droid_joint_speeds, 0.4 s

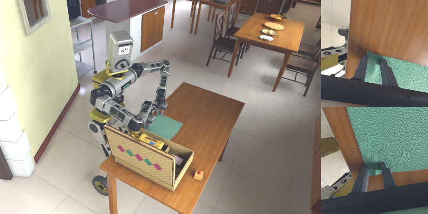R joints 76 3 -106 108 -109 79 19, 263 55 13, 0 0 -100, 100 0 0, 29. L joints 68 73 -102 136 -119 73 157, 265 256 13, 0 0 -100, 100 -1 0, 29. Torso joints 387. Base. Camera 967 -1192 1287, -35 72 -60, 87 49 8

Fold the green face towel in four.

[0.00, 0.00, 0.00, 0.00, 0.00, 0.00, 0.00, 0.78, 0.00, 0.00, 0.00, 0.00, -0.01, 0.01, 0.00, 0.78, 0.000, 0.000, 0.000, 0.000]
